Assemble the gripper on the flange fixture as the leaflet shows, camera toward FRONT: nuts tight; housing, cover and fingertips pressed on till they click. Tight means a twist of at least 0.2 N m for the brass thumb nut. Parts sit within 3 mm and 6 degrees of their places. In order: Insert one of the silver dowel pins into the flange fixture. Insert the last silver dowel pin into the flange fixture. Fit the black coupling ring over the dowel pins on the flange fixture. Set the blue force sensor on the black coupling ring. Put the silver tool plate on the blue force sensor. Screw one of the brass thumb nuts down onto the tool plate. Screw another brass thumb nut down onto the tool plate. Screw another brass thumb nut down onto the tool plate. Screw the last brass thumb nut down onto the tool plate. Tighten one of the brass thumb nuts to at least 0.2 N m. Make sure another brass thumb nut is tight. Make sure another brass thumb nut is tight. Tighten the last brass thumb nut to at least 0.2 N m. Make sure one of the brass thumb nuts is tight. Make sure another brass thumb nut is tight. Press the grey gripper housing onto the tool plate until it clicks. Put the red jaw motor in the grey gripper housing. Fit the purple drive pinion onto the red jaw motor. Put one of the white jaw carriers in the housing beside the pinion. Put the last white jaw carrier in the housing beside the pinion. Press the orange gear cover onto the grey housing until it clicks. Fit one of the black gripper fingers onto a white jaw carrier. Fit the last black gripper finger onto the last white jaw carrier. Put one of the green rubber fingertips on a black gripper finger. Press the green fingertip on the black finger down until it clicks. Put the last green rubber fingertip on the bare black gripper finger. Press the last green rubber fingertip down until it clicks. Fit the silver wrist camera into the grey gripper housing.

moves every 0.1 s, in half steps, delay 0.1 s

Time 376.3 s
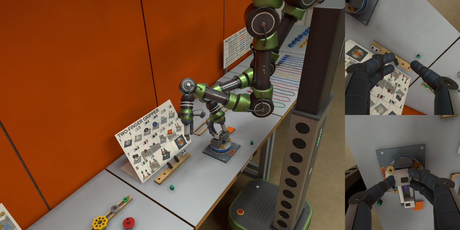C533 R537729541499600500424499565021t500480645i512517647m488518646e603652581 L497695501500600500485500401027t500523646i512479647m488478646e583663509

R503512500
R501512502
R500512500
R503512500
R503510500
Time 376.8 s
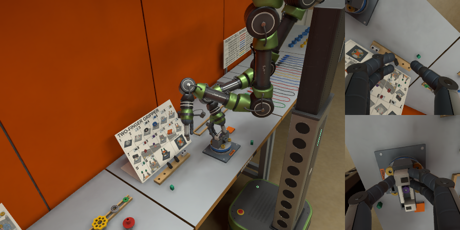C533 R536732541498600500425499566021t500480645i512517647m488518646e602652581 L497695501500600500485500401027t500523646i512479647m488478646e583663509

R503510500
R503510500
R503508500
hold
hold
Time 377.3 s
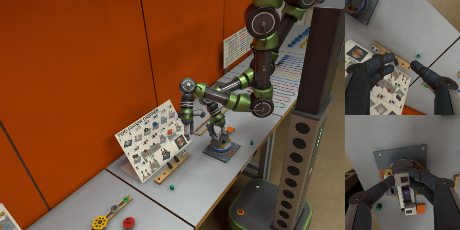C533 R536734541498600500425499566020t500480645i512517647m488518645e602651581 L498695501500600500485500401027t500523646i512479647m488478646e583663509

hold
R503500500
R503496500
R504494502492500506500
R507494505478500520500
R509498505471500525500m500495499
R509504505478500520500
